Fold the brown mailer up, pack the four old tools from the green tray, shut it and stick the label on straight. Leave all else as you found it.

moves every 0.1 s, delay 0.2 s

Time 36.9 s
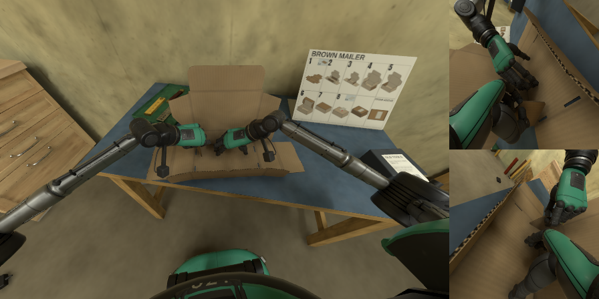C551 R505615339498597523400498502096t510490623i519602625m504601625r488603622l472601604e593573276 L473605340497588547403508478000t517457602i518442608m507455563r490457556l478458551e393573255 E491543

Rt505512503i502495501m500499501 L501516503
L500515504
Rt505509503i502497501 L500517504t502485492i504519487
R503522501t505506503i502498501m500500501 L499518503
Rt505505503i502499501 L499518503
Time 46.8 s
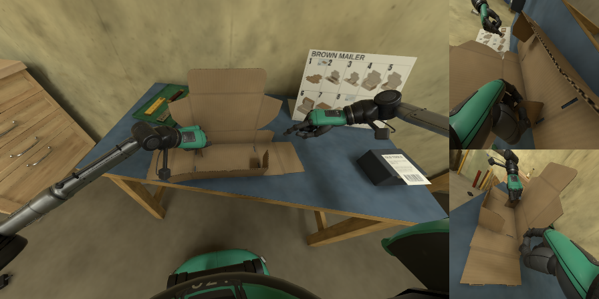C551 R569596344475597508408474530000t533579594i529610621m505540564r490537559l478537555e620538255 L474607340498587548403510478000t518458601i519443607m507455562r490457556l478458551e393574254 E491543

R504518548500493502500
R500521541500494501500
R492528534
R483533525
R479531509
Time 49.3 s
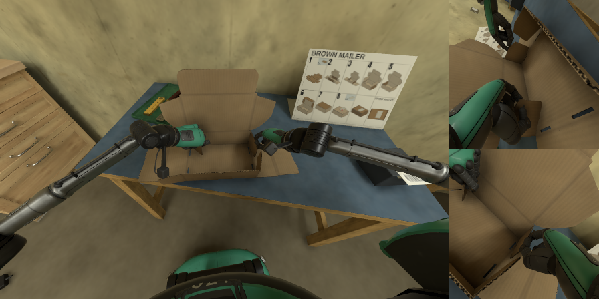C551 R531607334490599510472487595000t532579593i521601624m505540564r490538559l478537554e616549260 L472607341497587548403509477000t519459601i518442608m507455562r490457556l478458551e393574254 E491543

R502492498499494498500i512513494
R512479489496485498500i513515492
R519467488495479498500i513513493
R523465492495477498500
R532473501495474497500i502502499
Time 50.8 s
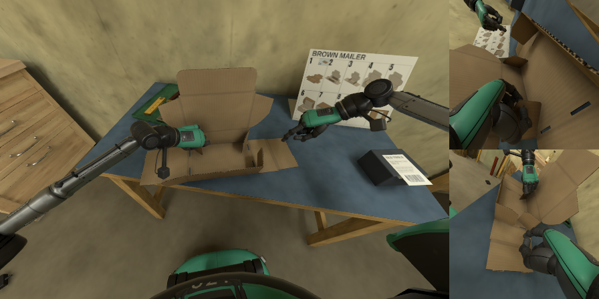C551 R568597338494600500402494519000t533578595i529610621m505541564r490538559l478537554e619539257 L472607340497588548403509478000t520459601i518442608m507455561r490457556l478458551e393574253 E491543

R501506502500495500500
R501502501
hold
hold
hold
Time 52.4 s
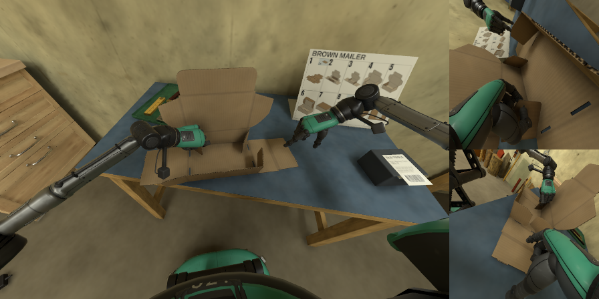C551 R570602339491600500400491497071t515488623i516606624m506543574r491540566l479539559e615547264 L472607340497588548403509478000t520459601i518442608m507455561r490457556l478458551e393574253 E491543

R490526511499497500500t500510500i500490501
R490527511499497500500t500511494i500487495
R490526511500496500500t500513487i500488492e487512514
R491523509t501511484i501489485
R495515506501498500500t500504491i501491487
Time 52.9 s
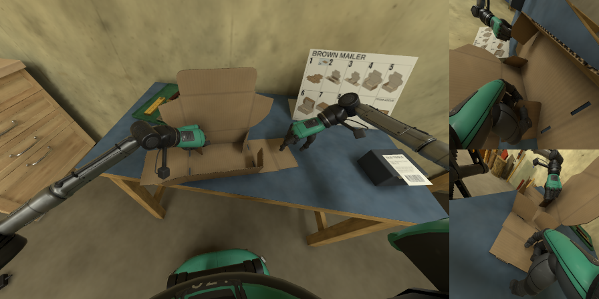C551 R565613342491600498401491492043t515507621i515588623m506543574r491541566l479539560e611553269 L472607340497588548403509478000t520459601i518442608m507455561r490457556l478458551e393574253 E491543

Rt500503494i500496493
R500502502t500500499i500501500
Rt500505498i500497500m500500499r500500499l500500499
Rt500501499i500498498m500501500r499500500l500499500
R501501502t500504499i500495498m500500499l500500499
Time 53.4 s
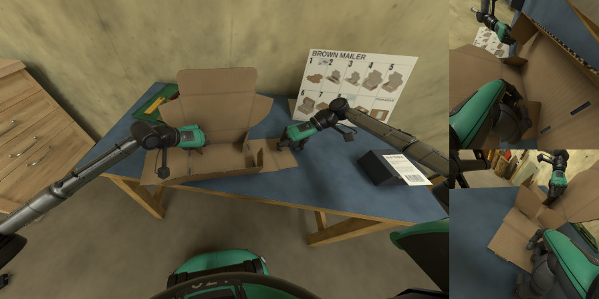C551 R563618344491600499401491489031t516516608i516579610m506543574r491541566l479539560e608556272 L472607340497588548403509478000t520459601i518442608m507455561r490457556l478458551e393574253 E491543

Rt501510497i502490495m500500497r500500497l500500498
R502500501t500499500i500501500m500500501r500500501l501500500
hold
R502501501m500500502r500500502
Ri500502500l500500501
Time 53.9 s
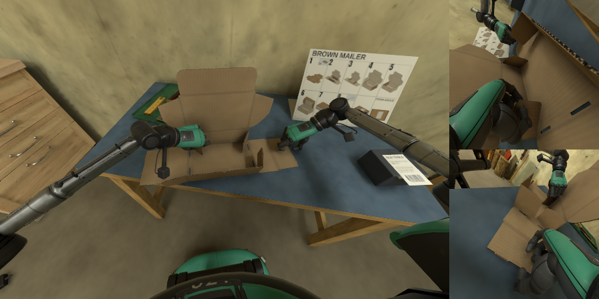C551 R564617343491600499401491489022t516521606i517573607m506544573r490540565l479539559e608556272 L472607340497588548403509478000t520459601i518442608m507455561r490457556l478458551e394574253 E491543

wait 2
R500502502
R500504502499500500500
R499505503
R499505503
R497505502
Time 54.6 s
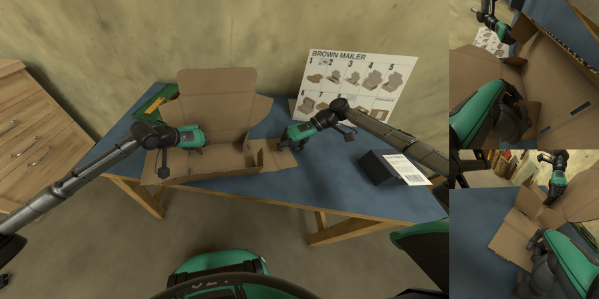C551 R564618343491600499401491489028t516517607i516577608m506544574r490540566l479539560e608556272 L472607340497588548403509478000t520459601i518442608m507455561r490457556l478458551e393574253 E491543

R493504500
R489504500
R488504500
R491504500
Rt500501499
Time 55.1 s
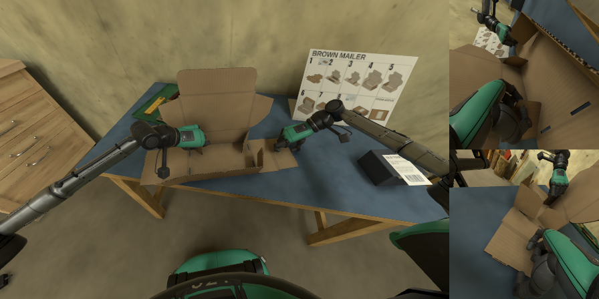C551 R560619344492600499401491490029t516517607i516577608m506544574r490540566l479539560e607557272 L472607340497588548403509478000t520459601i518442608m507455561r490457556l478458551e393574254 E491543

Rt500503499
hold
Rt500504499
R500501502t500504498
R498500501499500504500
R495498501499500507500t500504498
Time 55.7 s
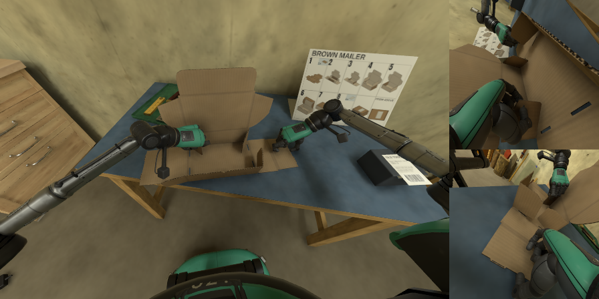C551 R560619344492600499401492490030t516515607i516577608m506544574r490540566l479539560e606557272 L472607341497588548403509477000t520459601i518442608m507455561r490457556l478458551e393574254 E491543

R494495500498499511500
R495492500498499513500
R495490500498499513500t500505497
R494490500498500513500
R492490500498500513500
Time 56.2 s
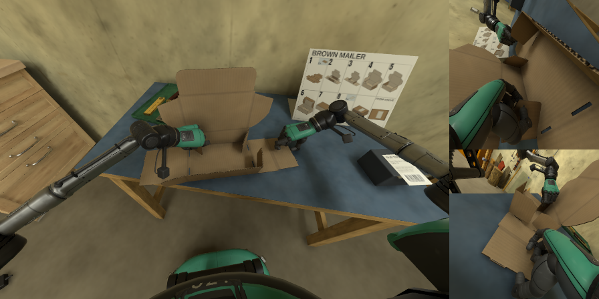C551 R559616343478598497403478490030t516515608i516577608m506544574r490540566l479539560e606558272 L472607340497588548403509477000t520459601i518442608m507455561r490457556l478458551e393574253 E491543

R490488499498499512500t499506497
R486485499499499511500
R482483498499499510500
R474484497498499509500
R467484496498499507500
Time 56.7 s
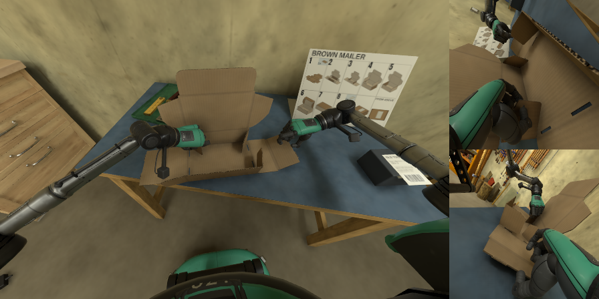C551 R557609343461592496409460491027t517518606i516577608m506544574r490540566l479539560e606559271 L472607341497588548403509477000t520459601i518442608m507455561r490457556l478458551e393574253 E491543

R464480496t499501499e502497499
R470467498t499499500e505490500
R469464497t499498500
R465468496
R460474496t500498501
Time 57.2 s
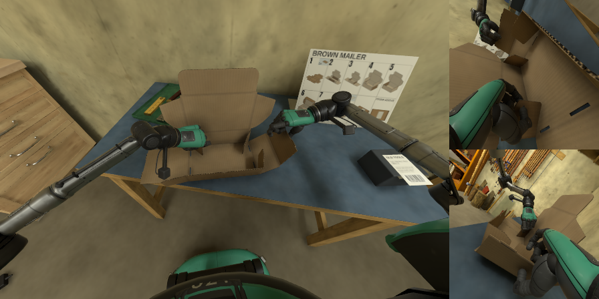C551 R542596341454589495412454490025t516520605i516577608m506544574r490540566l479539560e607558271 L473607340497588548403509478000t520458602i518443608m507454561r490457556l478458551e393574254 E491543

R456482495t500498500
R451490494t500499500
R447498493e487507512
R446510494e485510513
R453518495t497504498
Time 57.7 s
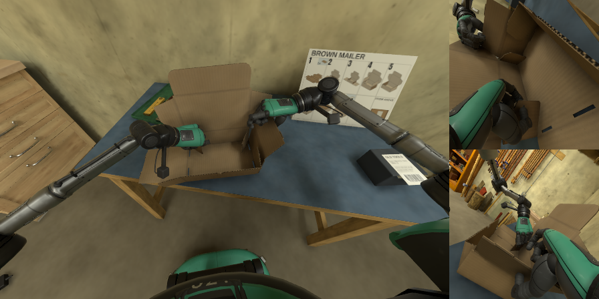C551 R522585338454589495412454491031t518514607i516577608m506544574r490540566l479539560e605557274 L471607341497587549403509477000t521459602i518443608m507455561r490457556l478458551e392574254 E491543

R486515500t498503499 L503510501t499484491i503514489m500500501
R526497505 L500500501t500484490i503515490
R500499497t501499500 L502501498t500484490
Lt500483489i503516489
Lt501483489
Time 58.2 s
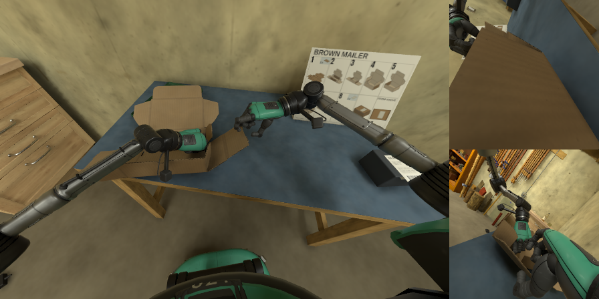C551 R516587337453588495412453491027t515518606i516577608m506544574r490540566l479539560e603559275 L473612339497589546403508478000t520456604i519447606m507455563r490457556l478458551e394575252 E491543

Li504517488
Lt501483488
hold
R503500500t500499501i500501500 L500501499
R541493506 L500504500
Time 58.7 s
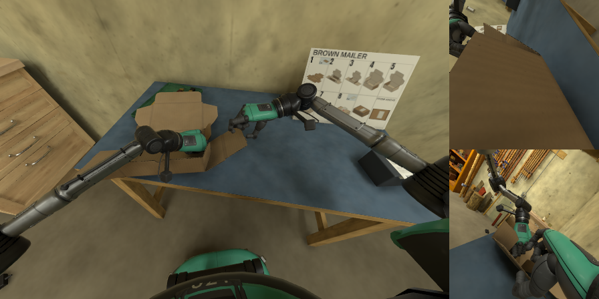C551 R510589336453588495412453491028t516517606i516577608m506544574r490540566l479539560e601561276 L473612339497588546403508478000t520455604i519447607m507455563r490457556l478458551e394575252 E491543

R588484513t500498501e528476480 L499506500
R600483514t499493507i499506508 L501506500
R577489510t499497504i499502504 L501504499
R554499506500499501500t499496505i499504506
R548504506t500497505i500504505
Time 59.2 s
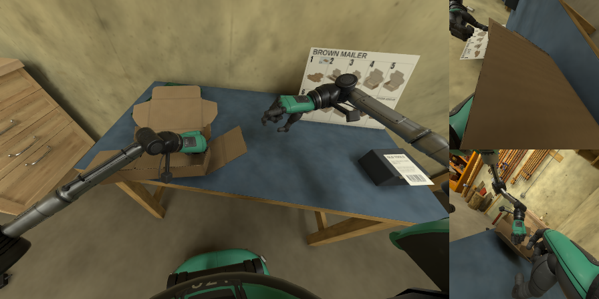C551 R539583339453588495412453491035t516512611i516581613m506544574r490540566l479539560e608554270 L473614339497588547403508478000t520455604i519447607m507455563r490457556l478458551e394575252 E491543

R549509504499499501500t500497505
R551511503499500501500i500502503
R551513502499500502500t500499501
R549513502e497499506
R534510501
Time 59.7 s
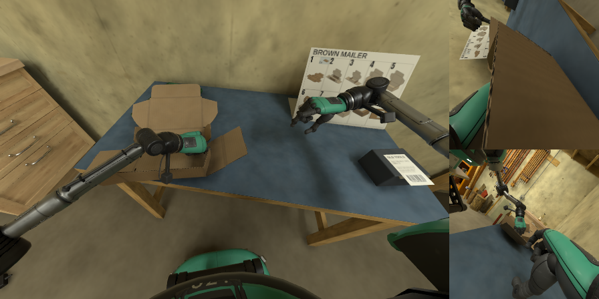C551 R565586341451587495413451491041t515509617i515586619m506544574r490540566l479539560e610552268 L473614339497588547403508478000t520455604i519447607m507455563r490457556l478458551e394575252 E491543

R515504501500500500500
R503501500
hold
hold
hold
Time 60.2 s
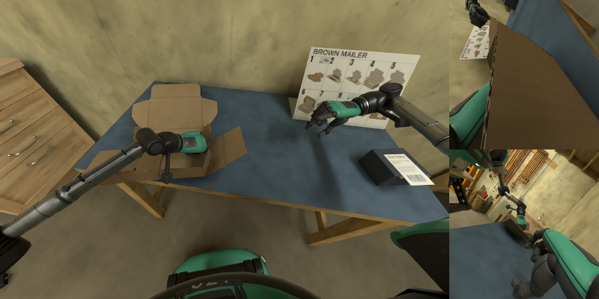C551 R576589342450586495414449491041t515508617i515586619m506544574r490540566l479539560e610552270 L473614339497588547403508478000t520455604i519447607m507455563r490457556l478458551e394575252 E491543

hold
R499499499
R498499498
hold
hold
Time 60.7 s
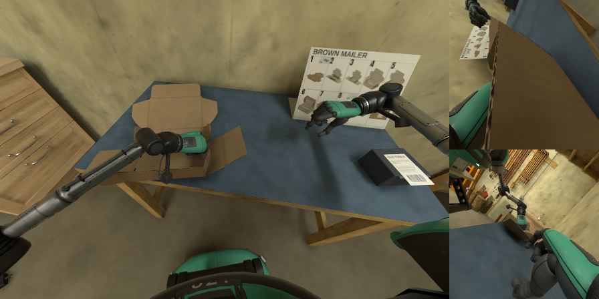C551 R576589341450586494414450491041t515508617i515586619m506544574r490540566l479539560e610552269 L473614339497588546403508478000t520455604i519447607m507455563r490457556l478458551e394575252 E491543

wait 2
Rt500497502i501503502m500500505r500499501
Rt500491505i502510505m499504522r500499516l501498506
Rt499485506i504513506m498526543r498512541l500502528
Rt500485504i505514503m498551544r496545552l496527546
Rt502490501m499557526r497559537l493557537
